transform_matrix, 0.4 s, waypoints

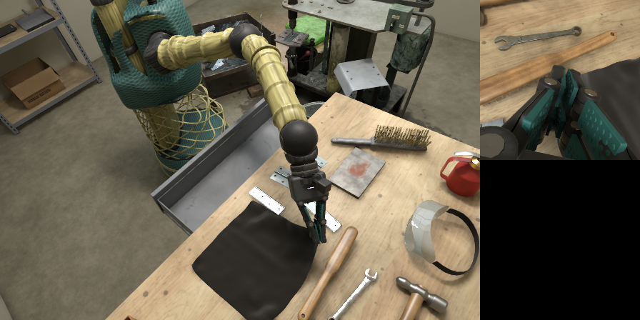R 580 -1169 984, 9 -71 -69, -99 -12 -1, 3. Camera 469 -1481 1673, -7 63 -77, 99 -4 -13
matrix: 0.077 -0.993 0.090 0.580 -0.691 -0.118 -0.713 -1.169 0.719 -0.007 -0.695 0.984; gripper: 0.003

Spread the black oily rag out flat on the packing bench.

matrix: 0.077 -0.993 0.089 0.581 -0.692 -0.118 -0.712 -1.168 0.718 -0.007 -0.696 0.977; gripper: 0.004
